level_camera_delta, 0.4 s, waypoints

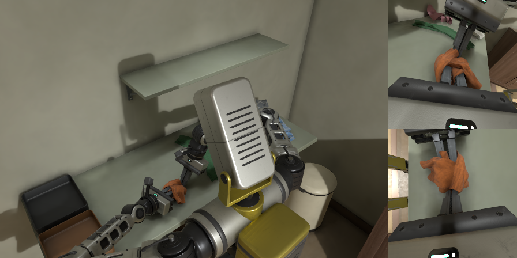R -40 879 832, -34 91 -23, -79 -15 60, 2. L -71 885 800, 59 29 76, 79 0 -61, 7. Base. Camera 917, 0 60 80, 100 0 0

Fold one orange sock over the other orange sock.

R502510501501500498501 L492495491501499500502
